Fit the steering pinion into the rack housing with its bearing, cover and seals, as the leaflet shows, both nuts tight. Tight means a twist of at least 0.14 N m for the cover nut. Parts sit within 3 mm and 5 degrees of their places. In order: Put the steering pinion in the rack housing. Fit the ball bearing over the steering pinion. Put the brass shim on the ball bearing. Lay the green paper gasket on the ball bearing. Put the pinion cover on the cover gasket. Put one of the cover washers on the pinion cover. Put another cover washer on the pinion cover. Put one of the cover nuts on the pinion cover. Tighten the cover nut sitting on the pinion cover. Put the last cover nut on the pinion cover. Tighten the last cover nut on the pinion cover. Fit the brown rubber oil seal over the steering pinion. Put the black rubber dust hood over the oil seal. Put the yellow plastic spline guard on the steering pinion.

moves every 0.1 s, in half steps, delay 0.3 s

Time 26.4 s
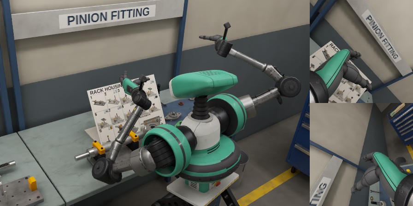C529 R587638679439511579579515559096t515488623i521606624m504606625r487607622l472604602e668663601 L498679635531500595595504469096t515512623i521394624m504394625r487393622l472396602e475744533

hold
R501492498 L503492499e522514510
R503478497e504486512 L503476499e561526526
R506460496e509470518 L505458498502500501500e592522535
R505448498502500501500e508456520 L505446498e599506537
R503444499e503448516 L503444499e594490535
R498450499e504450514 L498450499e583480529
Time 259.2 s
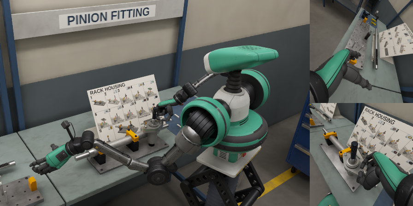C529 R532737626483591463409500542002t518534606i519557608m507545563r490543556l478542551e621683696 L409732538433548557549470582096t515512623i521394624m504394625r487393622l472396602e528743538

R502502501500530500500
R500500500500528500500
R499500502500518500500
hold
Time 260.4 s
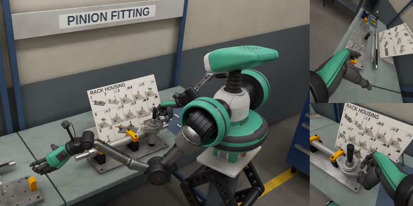C529 R531737627472592471427500568002t518534606i519557608m507545563r490543556l478542551e613686693 L409731538433548557549470582096t515512623i521394624m504394625r487393622l472396602e528743538

Rt500496501i500504500
Rt499493500i499508500m500499504r500498504l500498503
Rt500496500m500498507l500499503
Rt500499499m500498508r500498507l501498506
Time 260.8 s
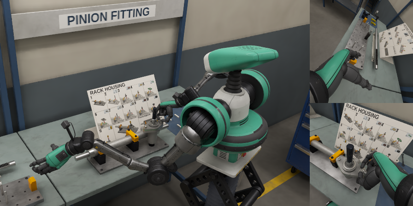C529 R531737627472592471427500568005t518532606i519559608m507545563r490543556l478542551e613686693 L409732538433548557549470582096t515512623i521394624m504394625r487393622l472396602e528743538

Rt500501500i499501500m499500506l501499503
Rm499501504r500500503
Rm500501503r500500502l500500502
Rm500500502r500500502
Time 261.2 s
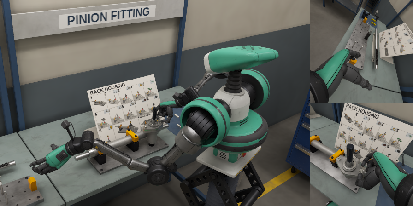C529 R531737627472592471427500568013t517527606i518567608m507543570r490541561l478540555e613686693 L409731538433548557549470582096t515512623i521394624m504394625r487393622l472396602e528743538

Rr500500502
Rr500500502l500500502
R500500500501500498500
R500500500511502490500
R501500498522506479500l501499501e441474480
R499498497528506473500
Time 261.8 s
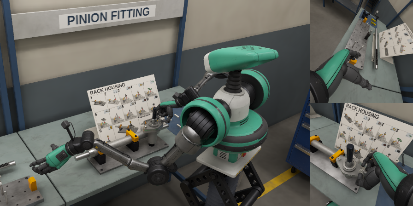C529 R531737627472592471427500568013t517527607i518566608m506543574r490541565l478540558e613686693 L409732538433548557549470582096t515512623i521394624m504394625r487393622l472396602e528743538

R499500497528506473500
R501498498519504482500
hold
hold
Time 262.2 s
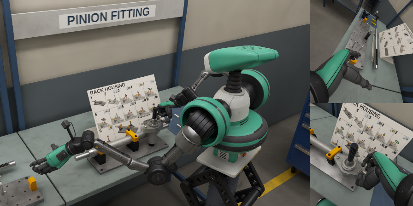C529 R532737627483597482429500570013t517527607i518566608m506543574r490541566l479539560e604682690 L409732538433548557549470582096t515512623i521394624m504394625r487393622l472396602e528743538

hold
R500500500
hold
hold
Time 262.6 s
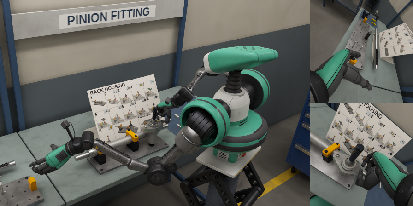C529 R532737627490599491430500572013t517527607i518566608m506543574r490541566l479539560e598680687 L409732538433548557549470582096t515512623i521394624m504394625r487393622l472396602e528743538

R500500500
hold
hold
R502502516
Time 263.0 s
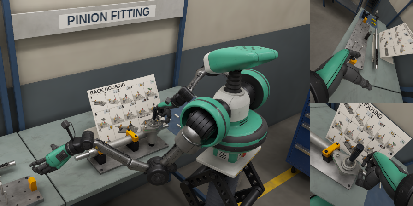C529 R532737627490599491430500571013t517527607i518566608m506543574r490541566l479539560e598680687 L409732538433548557549470582096t515512623i521394624m504394625r487393622l472396602e528743538

R502504525
R497504512
R486500487
R476498476e467496481
R473500477
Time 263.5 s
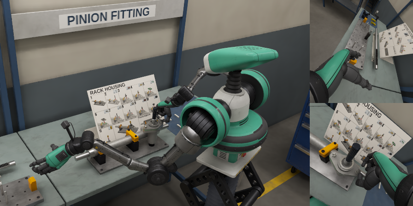C529 R532738630490599490430500571013t517527607i518566608m506543574r490541566l479539560e600680688 L409732538433548557549470582096t515512623i521394624m504394625r487393622l472396602e528743538

R497500483t501501499
R523500493
R528498520
R515500540
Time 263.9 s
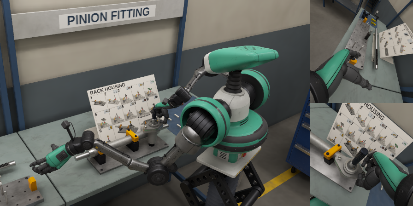C529 R528738626490599491430500571013t517527607i518566608m506543574r490541566l479539560e596680686 L409732538433548557549470582096t515512623i521394624m504394625r487393622l472396602e528743538

R498500523
R486500492
R474500475
R473500477e469494481
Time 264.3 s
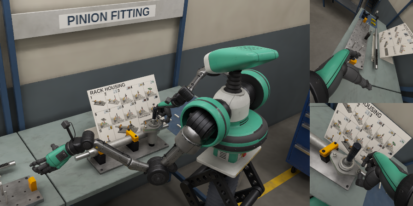C529 R533738630490599490430500571013t518527606i518566608m506543574r490541566l479539560e600680688 L409731538433548557549470582096t515512623i521394624m504394625r487393622l472396602e528743538

R497500483
R523500493
R527498517
R513498539
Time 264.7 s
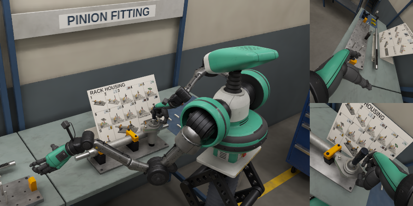C529 R528738626490599491430500571013t517527606i518566608m506543574r490541566l479539560e596681686 L409732538433548557549470582096t515512623i521394624m504394625r487393622l472396602e528743538

R496500523
R486500492
R474500475
R473500477
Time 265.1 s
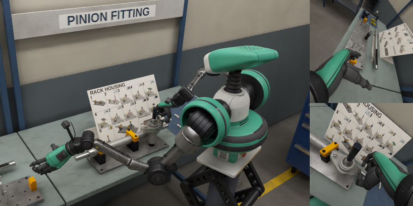C529 R532738629490599491430500571012t517527606i518566608m506543574r490541566l479539560e600680688 L409731538433548557549470582096t515512623i521394624m504394625r487393622l472396602e528743538

R496500485
R525500494
R529500518e526492516
R516500538
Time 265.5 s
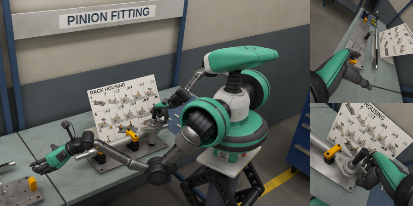C529 R529738627490599491430500571013t517527606i518566608m506543574r490541566l479539560e596681686 L409732538433548557549470582096t515512623i521394624m504394625r487393622l472396602e528743538

R496498523
R484498491
R474498475
R472500474
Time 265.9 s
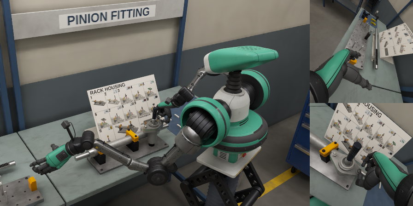C529 R532738629490599491430500572012t517527606i518566608m506543574r490541566l479539560e600680688 L409731538433548557549470582096t515512623i521394624m504394625r487393622l472396602e528743538

R495500482
R523500493
R528500520
R516500538
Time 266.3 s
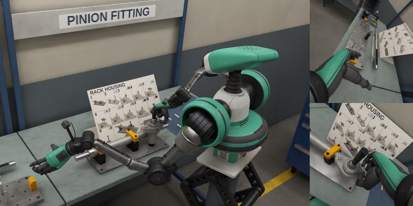C529 R528738626490599491430500571013t517527606i518566608m506543574r490541566l479539560e596680686 L409732538433548557549470582096t515512623i521394624m504394625r487393622l472396602e528743538

R498500523e516494507
R486500492e483494488
R474498475
R472498474t502500500
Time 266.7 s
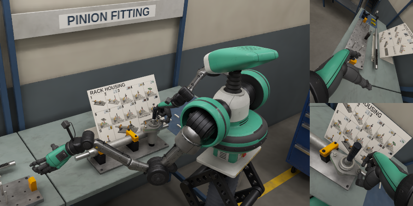C529 R533738630490599490430500571013t517527606i518566608m506543574r490541566l479539560e600681688 L409731538433548557549470582096t515512623i521394624m504394625r487393622l472396602e528743538

R495498482
R523502493
R528500520
R515500540
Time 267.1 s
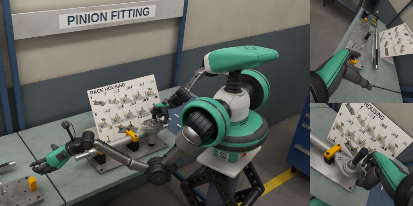C529 R528738626490599491430500571013t517527606i518566608m506543574r490541566l479539560e596680686 L409732538433548557549470582096t515512623i521394624m504394625r487393622l472396602e528743538

R496498523
R484500491
R475500473e464496477
R472500474
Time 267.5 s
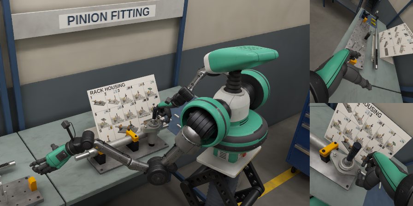C529 R533738630490599491430500572013t517527606i518566608m506543574r490541566l479539560e600681688 L409731538433548557549470582096t515512623i521394624m504394625r487393622l472396602e528743538

R495498482
R523500493
R528500520
R515500540
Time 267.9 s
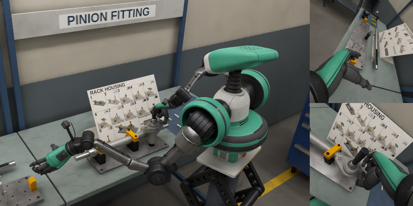C529 R529738627490599491430500571013t517527607i518566608m506543574r490541566l479539560e596680686 L409731538433548557549470582096t515512623i521394624m504394625r487393622l472396602e528743538

R498498523
R486498492
R474500475
R472500474e467496481
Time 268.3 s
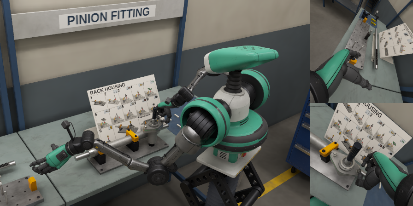C529 R532738630490599490430500571013t517527607i518566608m506543574r490541566l479539560e600680688 L409731538433548557549470582096t515512623i521394624m504394625r487393622l472396602e528743538

R497500483
R523500493
R528498520
R516498538
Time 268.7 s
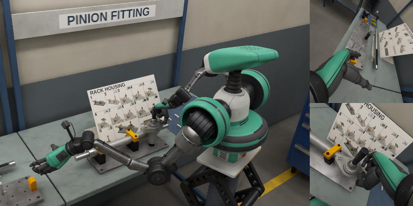C529 R528738626490599491430500571013t517527606i518566608m506543574r490541566l479539560e596681686 L409732538433548557549470582096t515512623i521394624m504394625r487393622l472396602e528743538

R496500523
R484500491
R474500475
R472500474
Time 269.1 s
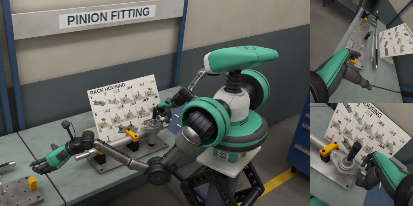C529 R532738629490599491430500572013t517527606i518566608m506543574r490541566l479539560e600680688 L409731538433548557549470582096t515512623i521394624m504394625r487393622l472396602e528743538

R497500483e483498488
R523500493e505494504
R528498520e527494517
R516500538e537496521
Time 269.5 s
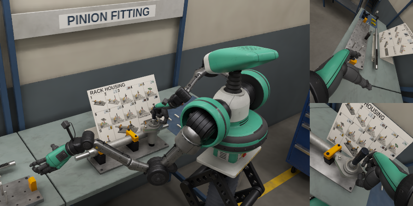C529 R528738626490599491430500571013t517527606i518566608m506543574r490541566l479539560e596681686 L409732538433548557549470582096t515512623i521394624m504394625r487393622l472396602e528743538

R498500523
R486500492
R474498475
R472498474
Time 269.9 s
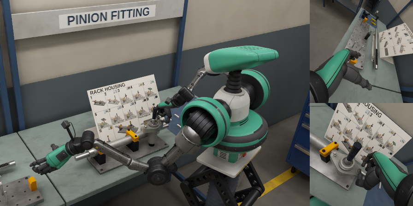C529 R533738630490599491430500572013t517527606i518566608m506543574r490541566l479539560e600680688 L409731538433548557549470582096t515512623i521394624m504394625r487393622l472396602e528743538

R495500482
R523502493
R528500520
R515498540
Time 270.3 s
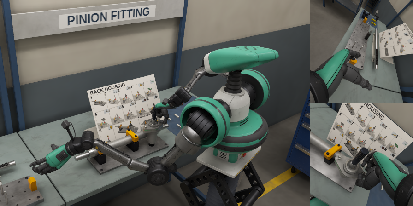C529 R528738626490599491430500571013t517527606i518566608m506543574r490541566l479539560e596680686 L409732538433548557549470582096t515512623i521394624m504394625r487393622l472396602e528743538

R496500523
R486500492e484494491
R475500473
R471498476
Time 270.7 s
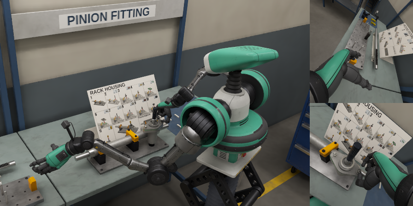C529 R532738629490599491430500571013t517527606i518566608m506543574r490541566l479539560e600681688 L409731538433548557549470582096t515512623i521394624m504394625r487393622l472396602e528743538

R494498489
R522500499t501501500
R527500503
R514498502
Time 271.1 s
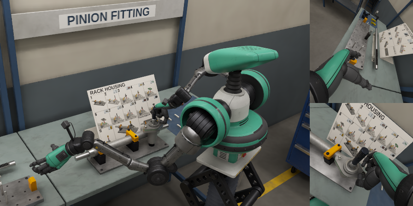C529 R528738626490599491430500571013t517527606i518566608m506543574r490541566l479539560e596680686 L409732538433548557549470582096t515512623i521394624m504394625r487393622l472396602e528743538

hold
hold
hold
hold
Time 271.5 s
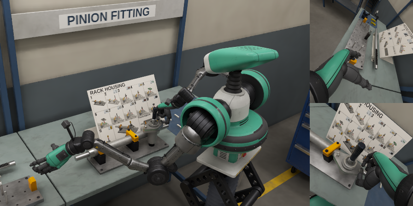C529 R532738627490599491430500571012t518528607i518566608m506543574r490541566l479539560e597680687 L409731538433548557549470582096t515512623i521394624m504394625r487393622l472396602e528743538

hold
hold
hold
hold
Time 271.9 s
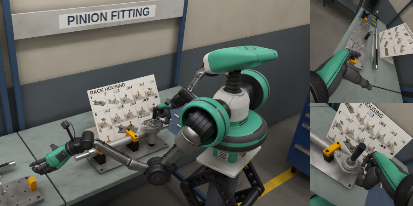C529 R532738627490599491430500571012t518528607i518566608m506543574r490541566l479539560e597680687 L409732538433548557549470582096t515512623i521394624m504394625r487393622l472396602e528743538

R501500518
R501500531
R497500516
R487500490t499500500
R476500476t499501499
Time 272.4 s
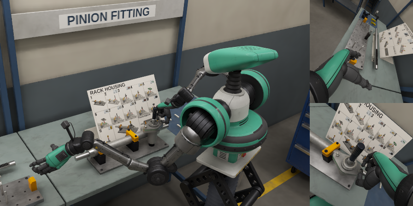C529 R532738629490599491430500571012t518527607i518566608m506543574r490541566l479539560e598680687 L409732538433548557549470582096t515512623i521394624m504394625r487393622l472396602e528743538

R473500477t500501499e468496479
R497500483
R523500493
R529500518
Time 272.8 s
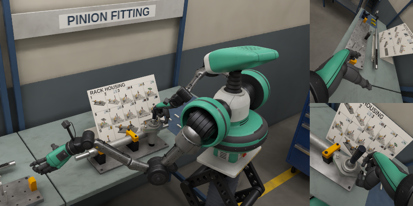C529 R530738628490599490430500571013t517526607i518566608m506543574r490541566l479539560e597681687 L409731538433548557549470582096t515512623i521394624m504394625r487393622l472396602e528743538

R516500538
R497500525
R485500493
R474498475
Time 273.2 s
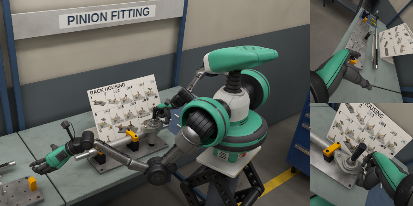C529 R532738628490599491430500572013t517527606i518566608m506543574r490541566l479539560e597680687 L409732538433548557549470582096t515512623i521394624m504394625r487393622l472396602e528743538

R473498477t501501500
R497500483t501501500e484496491
R523502493
R527500517
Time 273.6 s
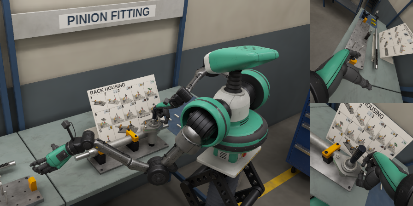C529 R529738627490599491430500571013t517527606i518566608m506543574r490541566l479539560e597681687 L409731538433548557549470582096t515512623i521394624m504394625r487393622l472396602e528743538

R514498537
R498498523
R486500492
R474500475
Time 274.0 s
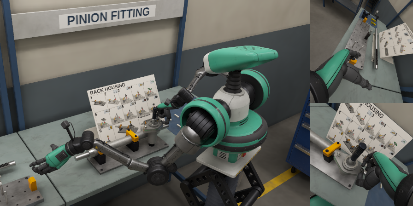C529 R532738627490599491430500571012t517527606i518566608m506543574r490541566l479539560e597680687 L409732538433548557549470582096t515512623i521394624m504394625r487393622l472396602e528743538

R473500477
R498500484
R525500494e504494502
R529498518
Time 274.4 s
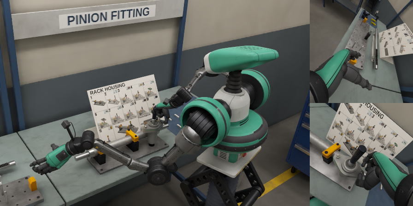C529 R529738627490599491430500571013t517527607i518566608m506543574r490541566l479539560e597681687 L409731538433548557549470582096t515512623i521394624m504394625r487393622l472396602e528743538

R513498539
R496500523
R486500492
R476500476
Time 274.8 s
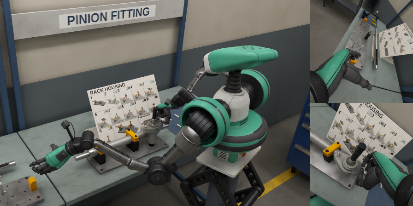C529 R532738628490599491430500572012t517527607i518566608m506543574r490541566l479539560e597680687 L409731538433548557549470582096t515512623i521394624m504394625r487393622l472396602e528743538

R473500477
R497500483
R523500493
R529500518e526494516
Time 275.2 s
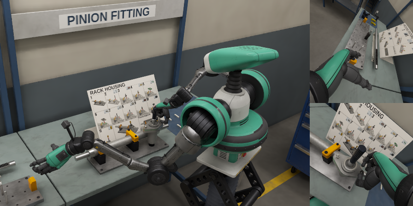C529 R529738627490599491430500571013t517526607i518566608m506543574r490541566l479539560e597680687 L409731538433548557549470582096t515512623i521394624m504394625r487393622l472396602e528743538

R516498538e539492524
R496498523e517494510
R485498493
R474500475
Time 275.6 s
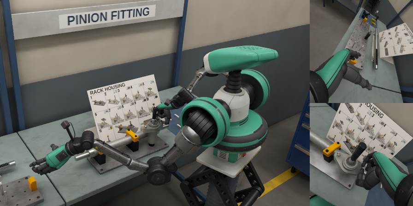C529 R532738627490599491430500571012t517527607i518566608m506543574r490541566l479539560e597681687 L409732538433548557549470582096t515512623i521394624m504394625r487393622l472396602e528743538

R472500474
R495500482t502501499
R523500493
R528500520
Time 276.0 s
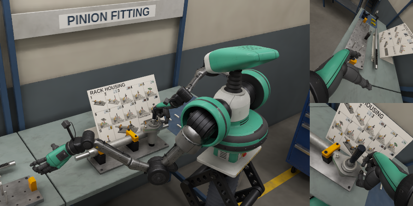C529 R530738628490599491430500571014t516526607i518566608m506543574r490541566l479539560e597680687 L409731538433548557549470582096t515512623i521394624m504394625r487393622l472396602e529742538

R516500538
R498500523
R486500492e484494491
R473500477t499501500
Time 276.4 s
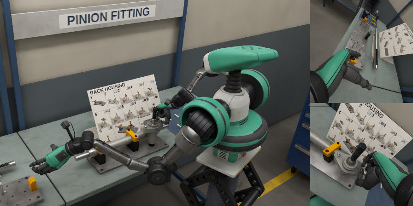C529 R532738627490599491430500571012t518527606i518566608m506543574r490541566l479539560e597681687 L409732538433548557549470582096t515512623i521394624m504394625r487393622l472396602e528743538

R471498476
R497498483
R523500493
R529500518
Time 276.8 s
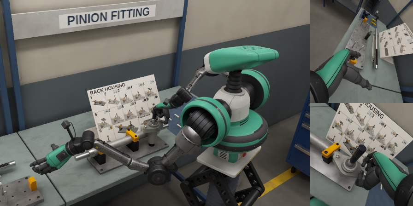C529 R529738627490599491430500571013t517526607i518566608m506543574r490541566l479539560e597680687 L409732538433548557549470582096t515512623i521394624m504394625r487393622l472396602e528743538

R516500538
R496500523
R484500491
R475500473e465496480
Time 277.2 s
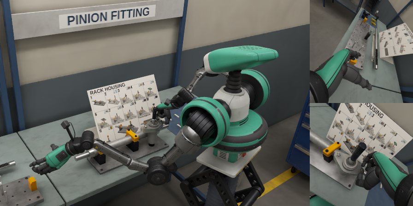C529 R532738628490599491430500572013t517527607i518566608m506543574r490541566l479539560e597681687 L409731538433548557549470582096t515512623i521394624m504394625r487393622l472396602e528743538

R474498475t502500500
R497498483
R523498493t501501499
R528500520
